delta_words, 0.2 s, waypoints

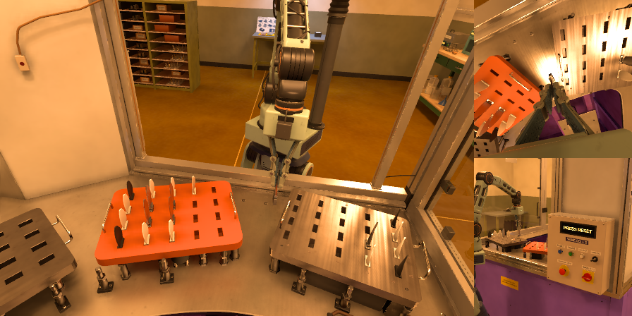R 118 410 541, -3 99 -12, 96 0 -29, 5. Base. Camera 637, 2 54 84, 100 -3 0

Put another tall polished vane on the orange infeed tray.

R left 50 down 1 away 9 ccw 3 close 5 B500500500
